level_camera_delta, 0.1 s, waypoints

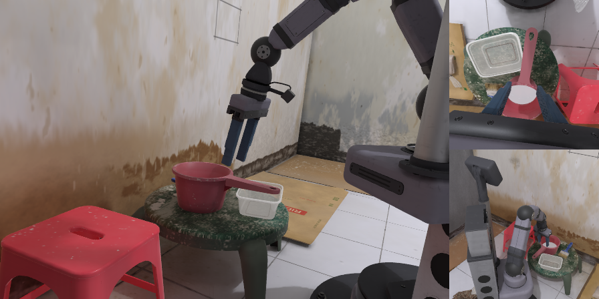R 44 206 858, -17 98 11, -54 0 -84, 62. Camera 563, 2 21 98, 100 -9 0

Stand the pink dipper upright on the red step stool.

R508522497500500500501
